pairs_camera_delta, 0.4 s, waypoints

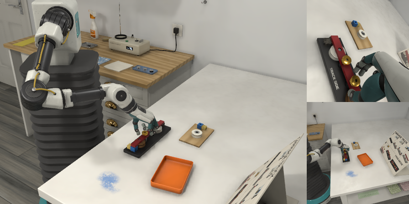R -37 128 1378, -1 88 48, 99 -5 11, 39, tips 15 20 124, 24 74 125, 6 74 125, -10 40 66, -21 39 59. Base. Camera 825, 1 -88 -47

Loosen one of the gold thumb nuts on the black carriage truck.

position x=+0 y=+1 z=+0 rotation rx=-0.7 ry=+30.8 rz=+16.3 grip=+1 thumb thumb_x=+0 thumb_y=+0 thumb_z=+0 index index_x=+0 index_y=+0 index_z=+0 middle middle_x=+1 middle_y=+0 middle_z=+0 ring ring_x=+0 ring_y=+0 ring_z=+0 little little_x=+0 little_y=+0 little_z=+0 | base forward=+0 left=+0 turn_left=+0.0
